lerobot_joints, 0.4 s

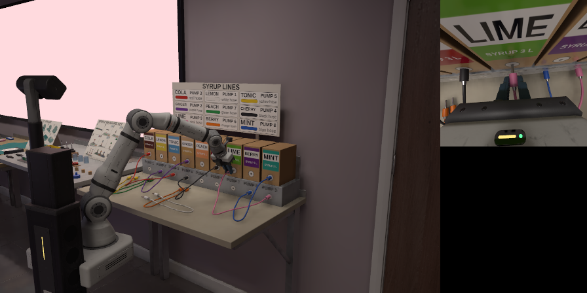R joints 36 25 88 20 38 -36, 633 -353 142, 53 -12 -84, -22 -98 0, 17. Torso joints 340. Base. Camera -1031 -1123 639, 88 43 -20, 44 -90 0
{"j1.pos": 35.6, "j2.pos": 24.9, "j3.pos": 87.9, "j4.pos": 20.1, "j5.pos": 37.7, "j6.pos": -35.6, "grip.pos": 15, "t1.pos": 339.8, "forward.pos": 0.0, "left.pos": 0.0, "turn_left.pos": 0.0}

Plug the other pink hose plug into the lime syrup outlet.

{"j1.pos": 35.1, "j2.pos": 26.6, "j3.pos": 85.4, "j4.pos": 19.4, "j5.pos": 38.5, "j6.pos": -34.6, "grip.pos": 0, "t1.pos": 339.7, "forward.pos": 0.1, "left.pos": 0.0, "turn_left.pos": 0.0}
